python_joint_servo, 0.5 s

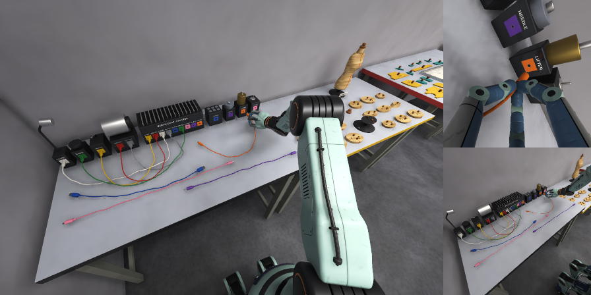R joints 29 55 78 -60 -40 97, 716 -262 58, 89 11 -44, 35 -80 50, 3, tips 0 -10 147, 7 4 147, -9 5 147. Torso joints 255. Base. Camera 47 181 681, 62 -24 -75, -37 -93 0
arm.servo_j([0.499, 0.968, 1.355, -1.055, -0.690, 1.692])
arm.gripper.move(0.003)
arm.move_thumb(0.000, -0.010, 0.147)
arm.move_index(0.007, 0.004, 0.147)
arm.move_middle(-0.009, 0.005, 0.147)
torso.move(0.255)
base.move(0.000, 0.000, 0.000)

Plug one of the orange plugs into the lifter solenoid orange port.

arm.servo_j([0.480, 1.036, 1.217, -1.125, -0.647, 1.789])
arm.gripper.move(0.000)
arm.move_thumb(0.000, -0.008, 0.146)
arm.move_index(0.006, 0.004, 0.147)
arm.move_middle(-0.006, 0.003, 0.146)
